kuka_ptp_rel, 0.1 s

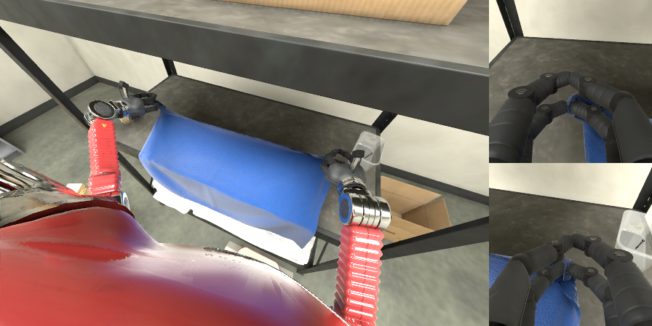R joints -4 -1 -17 127 -7 -54 90, 520 -100 994, 91 19 -37, 23 -97 6, 0, tips 18 -2 147, 18 6 149, -18 3 145, -18 -13 148. L joints 6 28 44 86 -117 55 -136, 520 670 990, 93 7 -35, 7 -100 0, 0, tips 18 4 146, 18 -5 148, -18 -9 144, -18 7 143. Torso joints 522. Head 25 54. Camera 85 30 1436, 53 24 -81, 42 -91 0

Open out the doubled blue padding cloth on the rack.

R: PTP_REL {A1 -0.49, A2 0.21, A3 0.19, A4 0.73, A5 1.13, A6 0.12, A7 0.28}
L: PTP_REL {A1 -0.53, A2 0.05, A3 0.30, A4 0.66, A5 0.03, A6 0.08, A7 -0.07}
